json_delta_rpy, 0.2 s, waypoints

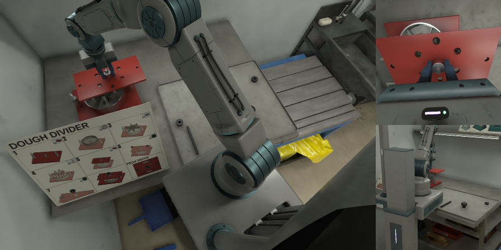R 623 212 166, 0 -1 -100, -12 -99 1, 28. Base. Camera 18 224 809, 36 -24 -90, -51 -86 2

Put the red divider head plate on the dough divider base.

{"arm": {"position": {"x": 13.6, "y": 39.2, "z": -1.4}, "rotation": {"roll": 0.2, "pitch": -0.3, "yaw": 0.2}, "grip": 0.00}}
